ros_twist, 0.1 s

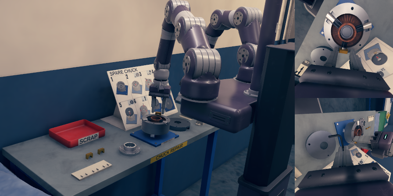R 389 -163 144, -2 71 -71, -1 71 71, 5. L 411 -33 111, 0 0 -100, 85 53 0, 37. Base. Camera -486 1050 616, 64 -71 -30, -73 -68 7

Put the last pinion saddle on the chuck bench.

right_twist: {linear: {x: 0.000, y: 0.000, z: 0.000}, angular: {x: 0.00, y: 0.00, z: 0.00}}
right_gripper: {position: 0.000}
left_twist: {linear: {x: 0.002, y: -0.005, z: -0.027}, angular: {x: 0.00, y: 0.00, z: 0.00}}
left_gripper: {position: 0.040}
cmd_vel: {linear: {x: 0.000, y: 0.000}, angular: {z: 0.00}}
